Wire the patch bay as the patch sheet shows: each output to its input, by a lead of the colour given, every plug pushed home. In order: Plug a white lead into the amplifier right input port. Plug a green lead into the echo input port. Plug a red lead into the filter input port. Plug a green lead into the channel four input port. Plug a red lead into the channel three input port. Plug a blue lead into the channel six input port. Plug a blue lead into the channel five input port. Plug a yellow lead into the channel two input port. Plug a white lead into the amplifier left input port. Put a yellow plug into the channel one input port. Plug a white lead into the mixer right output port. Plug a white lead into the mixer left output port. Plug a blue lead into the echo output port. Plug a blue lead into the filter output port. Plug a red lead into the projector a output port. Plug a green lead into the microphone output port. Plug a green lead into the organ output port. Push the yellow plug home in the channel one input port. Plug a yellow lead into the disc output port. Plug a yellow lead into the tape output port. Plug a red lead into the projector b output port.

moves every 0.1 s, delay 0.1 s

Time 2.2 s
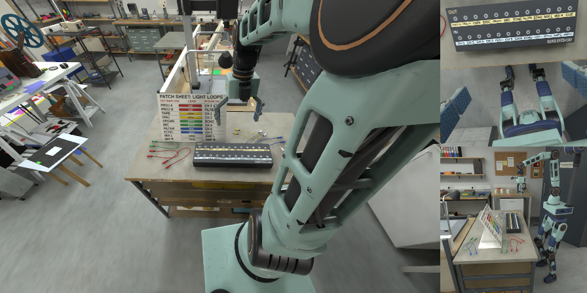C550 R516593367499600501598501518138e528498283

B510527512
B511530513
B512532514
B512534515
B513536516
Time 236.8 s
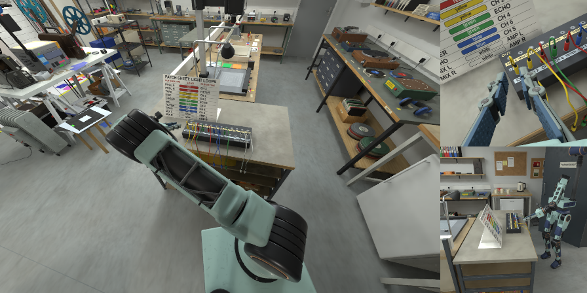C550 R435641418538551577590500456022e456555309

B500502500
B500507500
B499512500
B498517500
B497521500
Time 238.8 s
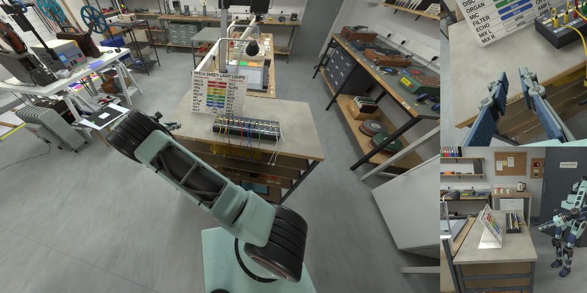C550 R435642418538551577590500456022e455555309

B498516500
B498511500
B499506500
hold
hold
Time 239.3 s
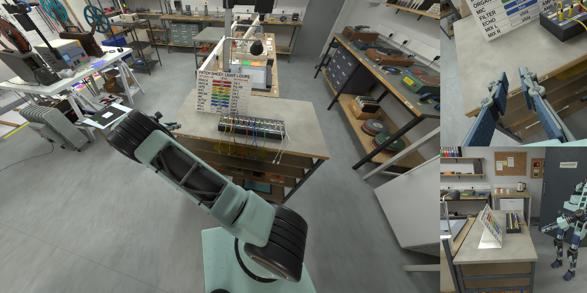C550 R435641418538551577590500456022e456555309

R519495518497498501514
R536489536495496502500
R546486545494495503500
R545486544493494503500
R543487543493494503500
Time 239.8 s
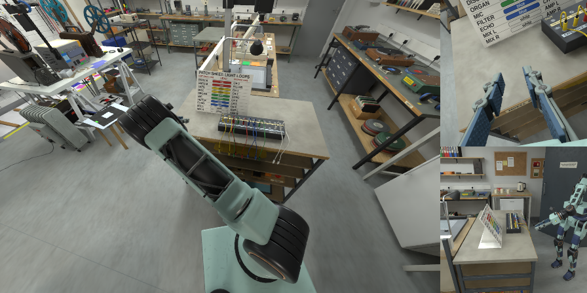C550 R449637432532558575592500461036e468546319

R543487544494494502500
R543488543494494502500
R544487542494495502500
R543487536494495502500
R542490528495495502500
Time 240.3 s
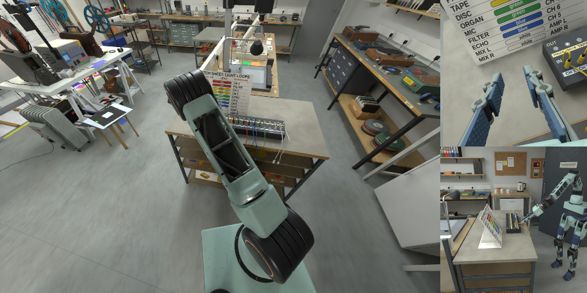C550 R473631455523567570596499470036e490543335

R541495515496495502500
R540501503496496501500
R541505490497497501500
R541508479498498501500e522477491
R540512468e512475485
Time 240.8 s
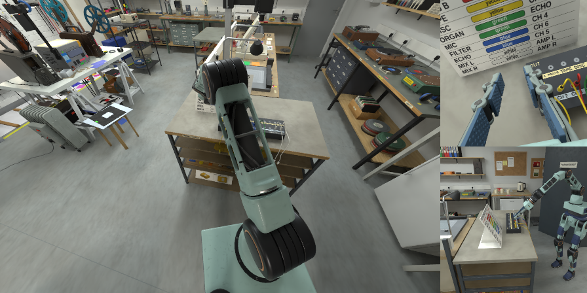C550 R495630458516573567597499478036e506534336

R539515460498500500500e499476480
R539517455498500500500e487480478
R538517455
R540520453498500500500
R539518454
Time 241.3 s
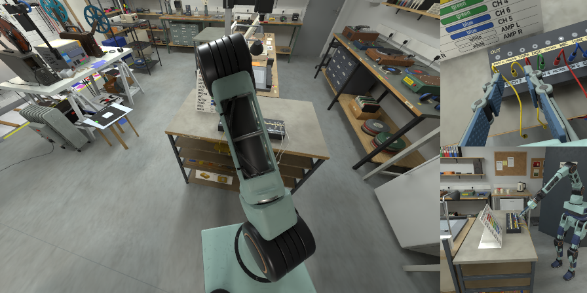C550 R516638436514574566598500479036e495526325

R541517455499500499500
R540516456e472516495
R539517458499500500500e483515502
R540518456e491516507
R539518456e497515511
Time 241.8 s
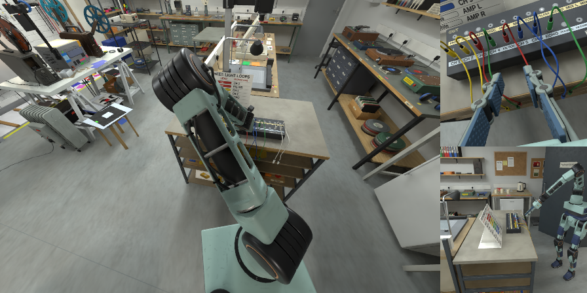C550 R538648411513575565598500480036e482535323

R540518455499500499500e503517517
R538518458e507519521
R535520462498499500500e512523525
R532523466e515527527
R528526471e517530528
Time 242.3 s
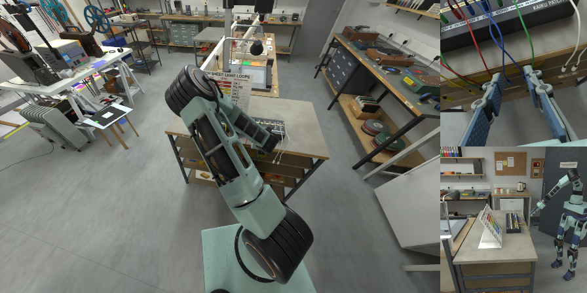C550 R558658389513576564598499481036e486546335

R518531480e513535525
R508533489e507536519
R502522496
hold
hold
